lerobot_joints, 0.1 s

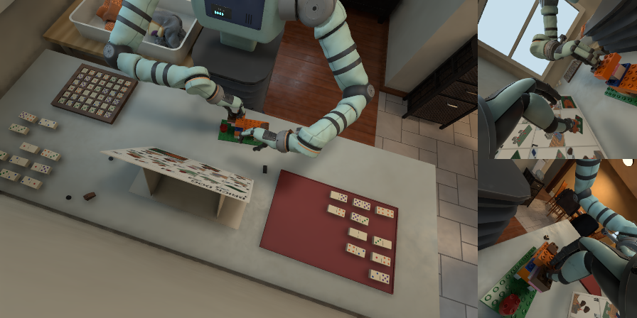R joints 56 29 -65 115 84 -64 4, 305 85 871, -2 15 -99, -16 98 15, 9, tips 12 28 105, 17 49 106, 3 50 106. L joints 26 52 -20 105 132 -78 -52, 426 169 912, 13 -43 -89, 13 90 -42, 42, tips 12 -12 104, 17 -66 105, 3 -66 105. Torso joints 249. Base. Camera 777 199 1597, -39 -6 -92, -30 95 6
{"right_j1.pos": 56.3, "right_j2.pos": 29.0, "right_j3.pos": -65.4, "right_j4.pos": 114.8, "right_j5.pos": 83.9, "right_j6.pos": -64.0, "right_j7.pos": 4.1, "right_grip.pos": 11, "right_thumb_x.pos": 12.4, "right_thumb_y.pos": 28.0, "right_thumb_z.pos": 104.9, "right_index_x.pos": 17.4, "right_index_y.pos": 49.4, "right_index_z.pos": 105.6, "right_middle_x.pos": 3.2, "right_middle_y.pos": 50.3, "right_middle_z.pos": 106.0, "left_j1.pos": 26.4, "left_j2.pos": 52.3, "left_j3.pos": -19.6, "left_j4.pos": 105.0, "left_j5.pos": 132.2, "left_j6.pos": -78.3, "left_j7.pos": -52.0, "left_grip.pos": 52, "left_thumb_x.pos": 12.1, "left_thumb_y.pos": -12.0, "left_thumb_z.pos": 104.3, "left_index_x.pos": 17.3, "left_index_y.pos": -66.5, "left_index_z.pos": 105.3, "left_middle_x.pos": 3.3, "left_middle_y.pos": -66.2, "left_middle_z.pos": 104.9, "t1.pos": 248.5, "forward.pos": 0.0, "left.pos": 0.0, "turn_left.pos": 0.0}

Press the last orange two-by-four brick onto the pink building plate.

{"right_j1.pos": 56.9, "right_j2.pos": 28.6, "right_j3.pos": -65.3, "right_j4.pos": 114.8, "right_j5.pos": 84.1, "right_j6.pos": -64.3, "right_j7.pos": 4.9, "right_grip.pos": 10, "right_thumb_x.pos": 12.3, "right_thumb_y.pos": 29.0, "right_thumb_z.pos": 104.9, "right_index_x.pos": 17.4, "right_index_y.pos": 49.3, "right_index_z.pos": 105.6, "right_middle_x.pos": 3.3, "right_middle_y.pos": 50.3, "right_middle_z.pos": 106.1, "left_j1.pos": 26.4, "left_j2.pos": 52.3, "left_j3.pos": -19.6, "left_j4.pos": 105.1, "left_j5.pos": 132.2, "left_j6.pos": -78.3, "left_j7.pos": -52.0, "left_grip.pos": 52, "left_thumb_x.pos": 12.2, "left_thumb_y.pos": -11.7, "left_thumb_z.pos": 104.4, "left_index_x.pos": 17.2, "left_index_y.pos": -66.6, "left_index_z.pos": 105.3, "left_middle_x.pos": 3.3, "left_middle_y.pos": -66.3, "left_middle_z.pos": 104.8, "t1.pos": 248.6, "forward.pos": 0.0, "left.pos": -0.1, "turn_left.pos": 0.0}
